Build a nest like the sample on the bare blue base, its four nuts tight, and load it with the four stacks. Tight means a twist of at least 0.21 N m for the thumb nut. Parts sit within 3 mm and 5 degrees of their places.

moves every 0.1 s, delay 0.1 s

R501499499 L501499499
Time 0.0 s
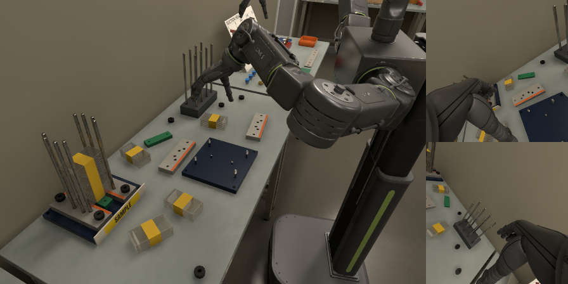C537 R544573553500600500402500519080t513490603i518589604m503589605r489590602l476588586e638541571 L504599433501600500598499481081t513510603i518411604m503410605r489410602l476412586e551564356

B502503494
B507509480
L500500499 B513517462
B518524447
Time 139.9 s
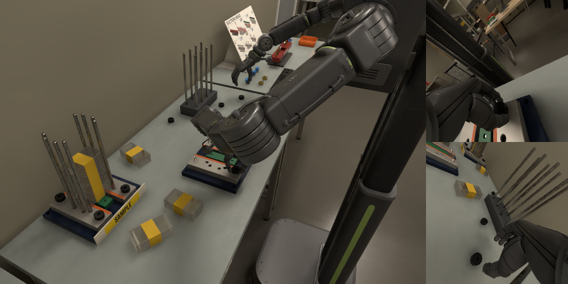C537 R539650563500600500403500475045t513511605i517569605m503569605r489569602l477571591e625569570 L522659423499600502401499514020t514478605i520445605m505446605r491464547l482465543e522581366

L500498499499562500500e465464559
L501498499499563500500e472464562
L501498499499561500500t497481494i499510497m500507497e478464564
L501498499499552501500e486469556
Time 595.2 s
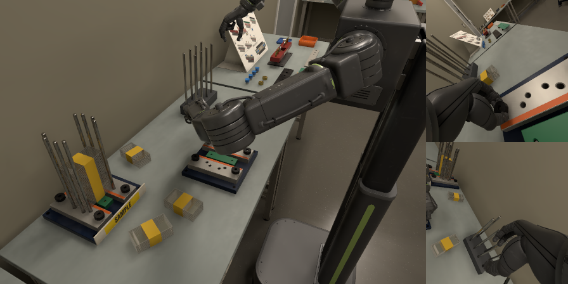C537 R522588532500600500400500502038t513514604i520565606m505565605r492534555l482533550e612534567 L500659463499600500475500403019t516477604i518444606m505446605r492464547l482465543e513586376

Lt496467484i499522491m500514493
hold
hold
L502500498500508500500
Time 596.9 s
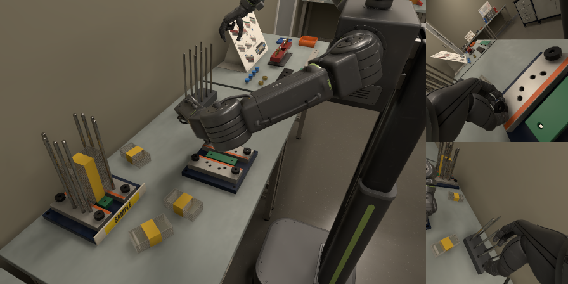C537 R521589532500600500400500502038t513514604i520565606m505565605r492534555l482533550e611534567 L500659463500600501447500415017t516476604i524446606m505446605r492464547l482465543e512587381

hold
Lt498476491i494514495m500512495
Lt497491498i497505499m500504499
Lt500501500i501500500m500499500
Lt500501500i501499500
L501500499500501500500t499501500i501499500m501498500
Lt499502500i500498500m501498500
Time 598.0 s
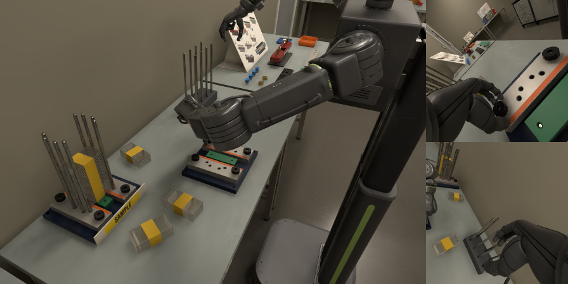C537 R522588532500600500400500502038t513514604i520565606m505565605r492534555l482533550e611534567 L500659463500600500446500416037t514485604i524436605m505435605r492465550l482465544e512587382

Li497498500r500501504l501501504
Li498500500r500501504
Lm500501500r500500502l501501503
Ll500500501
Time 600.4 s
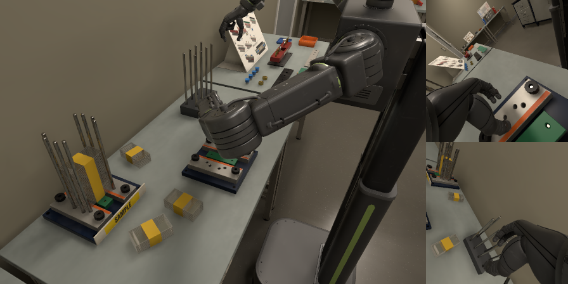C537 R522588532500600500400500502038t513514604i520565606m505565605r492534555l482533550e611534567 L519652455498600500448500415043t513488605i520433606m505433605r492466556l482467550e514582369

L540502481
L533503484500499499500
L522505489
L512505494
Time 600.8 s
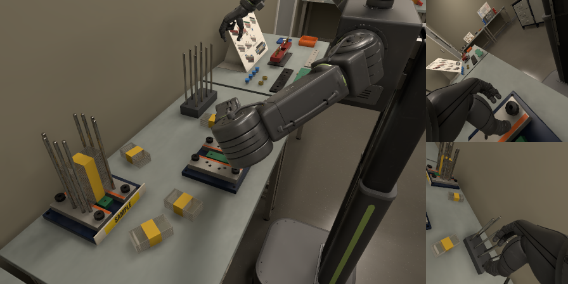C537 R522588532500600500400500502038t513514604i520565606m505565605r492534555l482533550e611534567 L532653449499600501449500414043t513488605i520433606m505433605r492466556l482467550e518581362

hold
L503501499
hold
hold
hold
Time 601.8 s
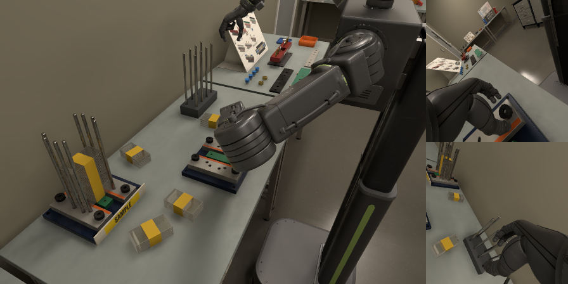C537 R522588532500600500400500502038t513514604i520565606m505565605r492534555l482533550e611534567 L534655447500600500451500413043t513488605i520433606m505433605r492466556l482467550e520582360

L502510499
L501507499
L501504499
hold
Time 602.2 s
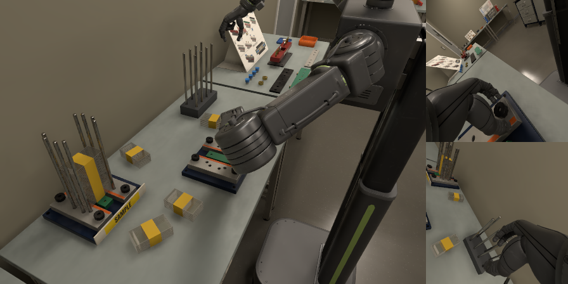C537 R522588532500600500400500502038t513514604i520565606m505565605r492534555l482533550e611534567 L534659447500600500452500412043t513488605i520433606m505433605r492466556l482467550e520584361

hold
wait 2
L500500501
L499500501
hold
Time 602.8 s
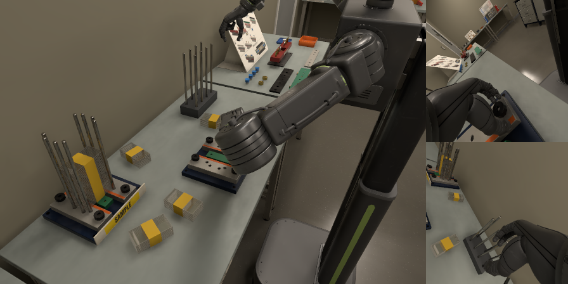C537 R522588532500600500400500502038t513514604i520565606m505565605r492534555l482533550e611534567 L534659447500600500452500412043t513488605i520433606m505433605r492466556l482467550e520584361

L500499501
hold
L501499500
hold
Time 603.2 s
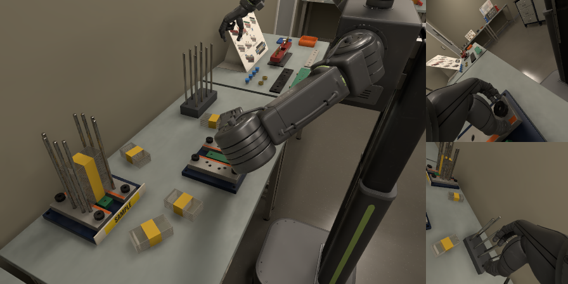C537 R522588532500600500400500502038t513514604i520565606m505565605r492534555l482533550e611534567 L534659448500600500452500412043t513488605i520433606m505433605r492466556l482467550e520584361

hold
Lt500495500i500505500m500505500
hold
Lt500495500i500506500m500505500
Lt500495500i500506500m500505500
Lt500496500i500506500m500505500
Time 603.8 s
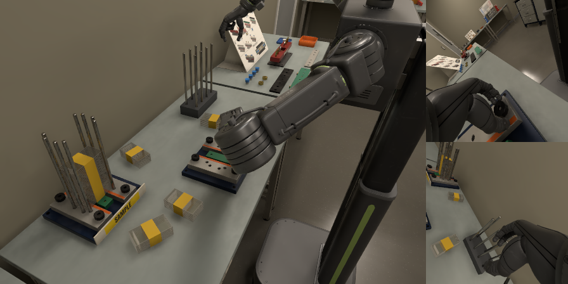C537 R522588532500600500400500502038t513514604i520565606m505565605r492534555l482533550e611534567 L534659448500600500452500412033t513484605i520438606m505438605r492466556l482467550e520584361

Lt500496500i500506500m500505500
Lt500495500i499506500m500505500
Lt500495500i499501500m500505500
Lt499500500m500505500
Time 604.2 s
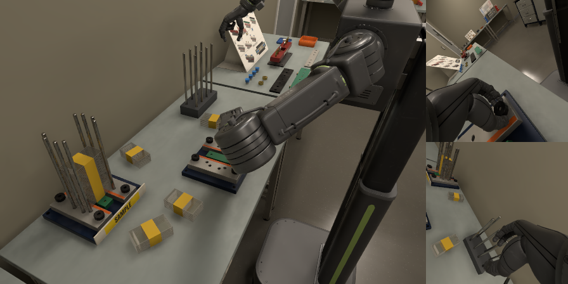C537 R522588532500600500400500502038t513514604i520565606m505565605r492534555l482533550e611534567 L534659448500600500452500412024t513480605i521443606m505444605r492466556l482467550e520584361

Lt501487496i499510497m500505497r500500499l500500499
Lt502475491i498516495m500510495r500500497l500500498
Lt503474491i498516495m500511495
Li498516495l501500498
Lr500500498l501500498
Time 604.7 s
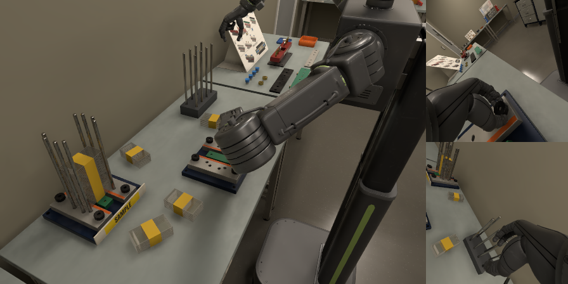C537 R522589532500600500400500502038t513514604i520565606m505565605r492534555l482533550e611534567 L534659448500600500452500412020t513478604i520444606m505446605r492466553l482467548e520584361

Lr500500498
Lr500500498l500500498
hold
Lt503475491r500500498l500500498
L501500499500504500500
L501500499500510500500e494497508
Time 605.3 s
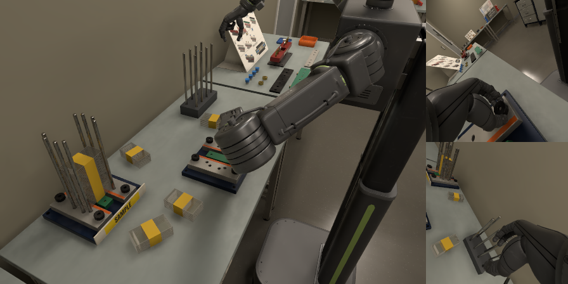C537 R522588532500600500400500502038t513514604i520565606m505565605r492534555l482533550e611534567 L534659448500600500452500412020t513478604i521445606m506446605r492466550l483467545e520584361

L501499500500516500500r499499498l500499499
L501499500500519500500
L501499500500517500500t503473489i496517494m499512495
Lt502469487i496519493m499513494r500499499l500499499
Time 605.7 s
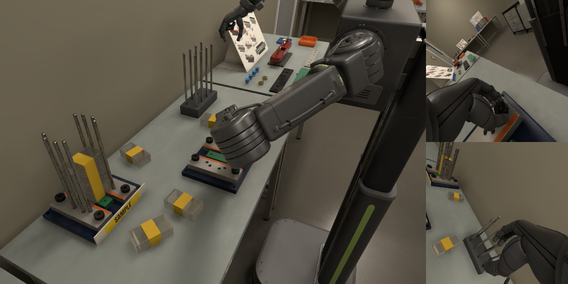C537 R521589532500600500400500502038t513514604i520565606m505565605r492534555l482533550e611534567 L533659448500600500437500422019t515478604i521445606m505447605r491465548l482466544e518584364

Lt501467484i496521492m499514493
Lt500466484r500499499
Lr500499499
hold
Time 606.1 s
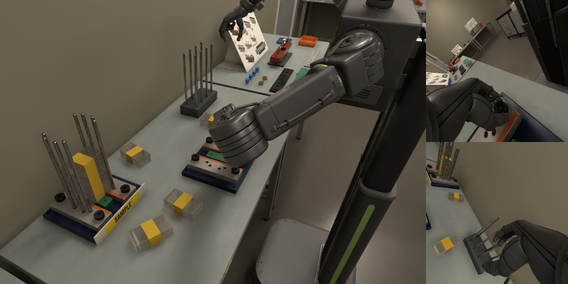C537 R522588532500600500400500502038t513514604i520565606m505565605r492534555l482533550e611534567 L534659448500600500432500426019t516477604i519444606m503448604r492465547l482465543e517584366

hold
Lt499467485
L501499500500502500500
L501499500500508500500
L501499500500514500500
L501499500500513500500
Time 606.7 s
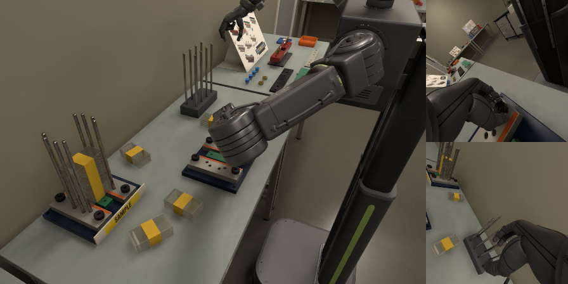C537 R522588532500600500400500502038t513514604i520565606m505565605r492534555l482533550e611534567 L534659448500600500429500430019t515477604i518444606m503448604r492464547l482465543e517584366

Lt497467485
hold
Lt495467484i499522491m502512494
hold
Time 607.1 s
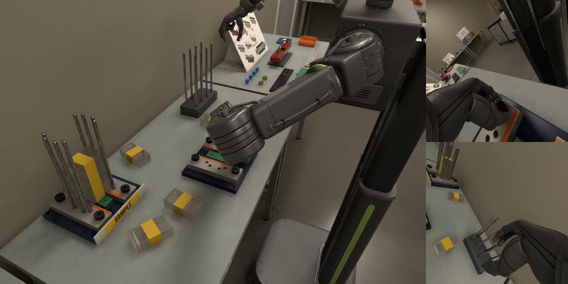C537 R521589532500600500400500502038t513514604i520565606m505565605r492534555l482533550e611534567 L534659448500600500423500436018t517477604i518444606m503448604r492464547l482465543e516584368

hold
L502499499500508501500t493467484m500512494
L502499499500515501500
L502499499500515500500
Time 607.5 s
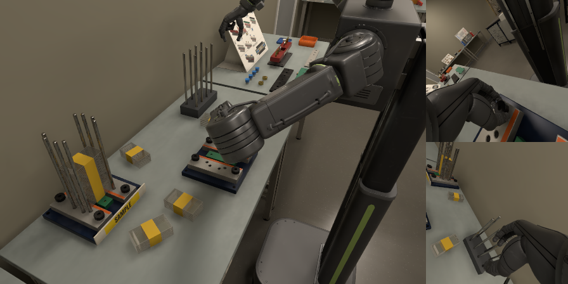C537 R521589532500600500400500502038t513514604i520565606m505565605r492534555l482533550e611534567 L533659448500600500421500439018t517477604i519444606m504448604r492464547l482465543e516585369

hold
Lt491467484i498521492
hold
Lt489467484i499522492
hold
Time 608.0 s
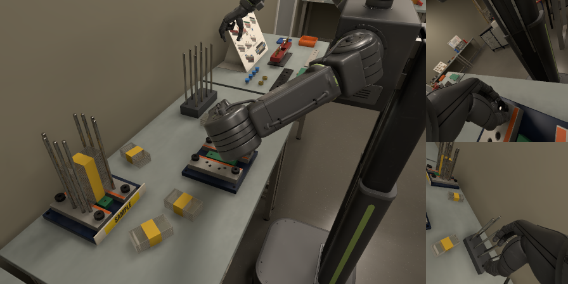C537 R521589532500600500400500502038t513514604i520565606m505565605r492534555l482533550e611534567 L534659448500600500415500447018t518477604i518444606m503448604r492464547l482465543e515585371

hold
Li496519493
hold
Lt494474490i496513496m501510496
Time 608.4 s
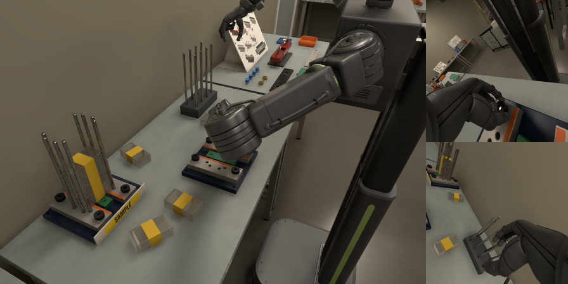C537 R521588532500600500400500502038t513514604i520565606m505565605r492534555l482533550e611534567 L534659448500600500415500447017t517476604i523446606m503447604r492464547l482465543e515585371

Lt496491498i499505499m501504499
Lt500501500i501500500m501500500
Lt500501500i500499500m500499500
L501500499t499501500i500498500m500498500
Lt498501500m500497500
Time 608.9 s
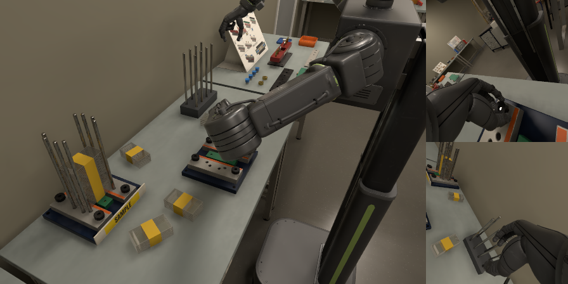C537 R522589532500600500400500502038t513514604i520565606m505565605r492534555l482533550e611534567 L534659448500600500415500448022t519479605i524444606m503446605r492464547l482465543e515585371

Lt497504499i500494499m500494499r500501501l500501501
Lt496510499i498490499m501487500
Lt496509499r500500504l500502504
Lt497505501i497495500m502494501r500501503l500501503
Lr500501506
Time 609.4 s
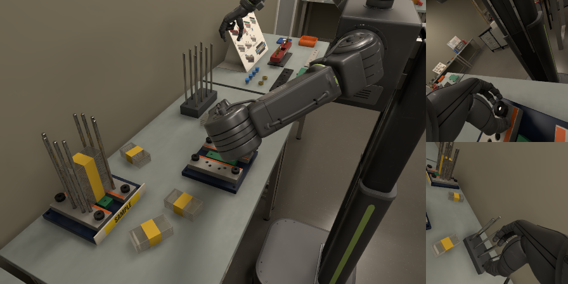C537 R522588532500600500400500502038t513514604i520565606m505565605r492534555l482533550e611534567 L534659448500600500414500448040t515487604i522435605m504434605r492465548l482466544e515585371

Lt499500500l500500501
Lr500500504l500500501
Lr500500502
Ll501500501
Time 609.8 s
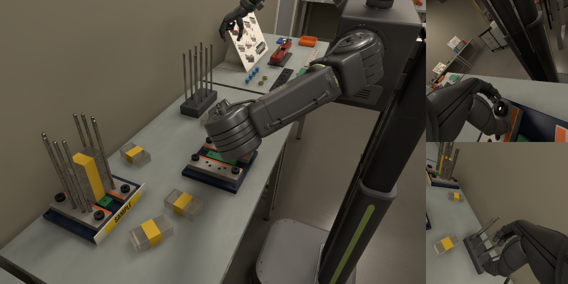C537 R522588532500600500400500502038t513514604i520565606m505565605r492534555l482533550e611534567 L534659448500600500414500448042t513488604i520433605m505433605r492466555l481467547e515585371

Ll501500501
Ll500500501
Ll500500501
Ll500500501
Ll500500501
Ll500500501
Ll500500501
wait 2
L501496500
L501493500
L501487499
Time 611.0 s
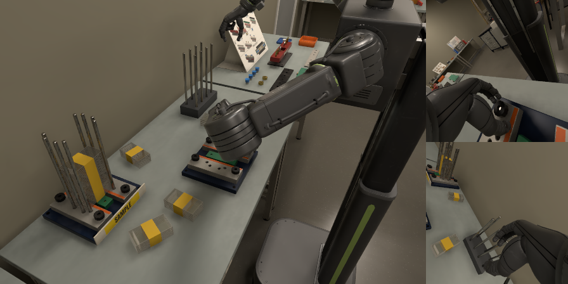C537 R522588532500600500400500502038t513514604i520565606m505565605r492534555l482533550e611534567 L534659448500600500414500448043t513488604i520433605m505433605r492466555l482467550e515585371

L500482498500499500500
L499480494500497500500
L498482489500493500500
L496486482500488500500
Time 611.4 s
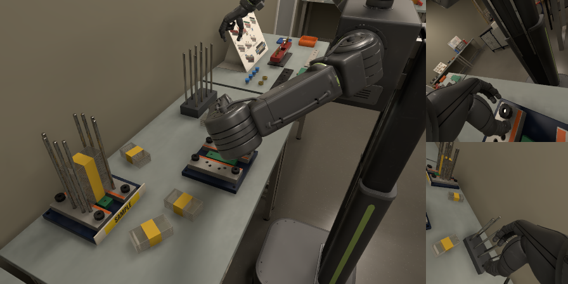C537 R522589532500600500400500502038t513514604i520565606m505565605r492534555l482533550e611534567 L533654447500600500415500447043t513488604i520433605m505433605r492466555l482467550e515583369

L495490476500484500500e513485468
L494492471500482500500
L494494469500481500500
L493495469500481500500
